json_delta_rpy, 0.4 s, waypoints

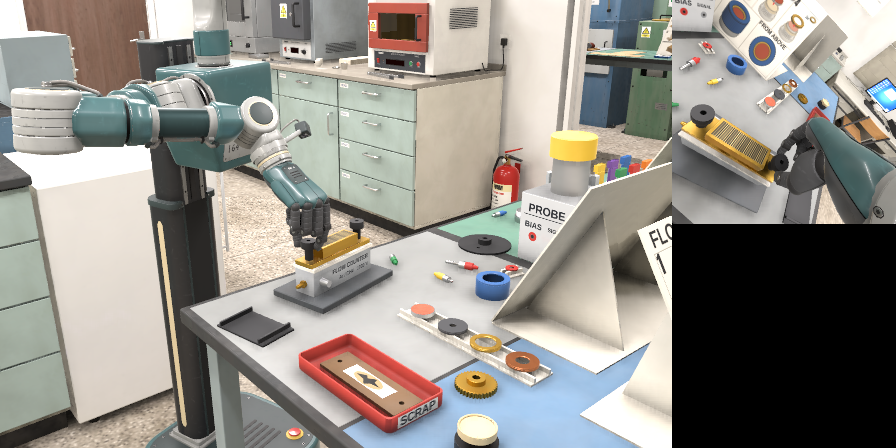R 439 -199 112, 0 0 -100, 99 -11 0, 11, tips 9 28 125, 20 63 126, 7 45 69, -10 41 63, -21 40 56. Base. Camera 1084 -1032 524, -54 77 -34, 82 57 -2

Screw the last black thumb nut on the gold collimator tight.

{"arm": {"position": {"x": 0.0, "y": 0.3, "z": 0.5}, "grip": 0.17, "thumb": {"thumb_x": 4.8, "thumb_y": -4.8, "thumb_z": 0.2}, "index": {"index_x": -4.5, "index_y": 5.7, "index_z": 0.4}, "middle": {"middle_x": 0.0, "middle_y": 0.0, "middle_z": -0.8}, "ring": {"ring_x": -0.1, "ring_y": 0.0, "ring_z": 0.1}, "little": {"little_x": 0.4, "little_y": 0.0, "little_z": 0.0}}}
